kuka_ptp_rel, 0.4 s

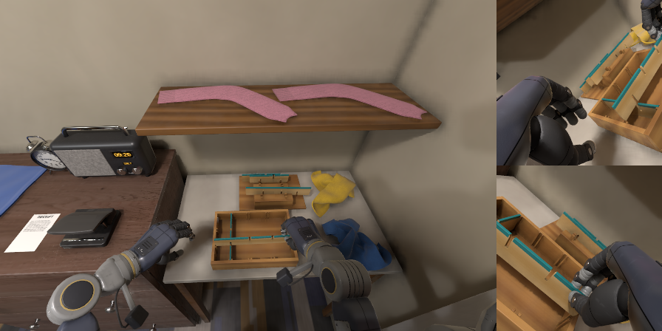R joints 9 -24 -12 127 9 -49 -14, 397 -135 891, 31 9 -95, 93 19 32, 0, tips 17 44 121, 20 57 125, 4 54 124, -12 51 121, -28 54 109. L joints 9 -20 15 128 60 -72 -59, 368 152 937, 37 -29 -88, -70 54 -47, 29, tips 15 -25 124, 21 -69 125, 4 -69 125, -12 -70 122, -28 -72 109. Torso joints 609. Base. Head -3 44. Camera 113 -4 1474, 71 -4 -70, -5 -100 0

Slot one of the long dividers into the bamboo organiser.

R: PTP_REL {A1 0.32, A2 0.06, A3 -0.28, A4 -0.16, A5 -0.21, A6 -0.29, A7 0.83}
R: SET_thumb({thumb_x -1.3, thumb_y -0.1, thumb_z 1.0})
L: GRIP(29.3)
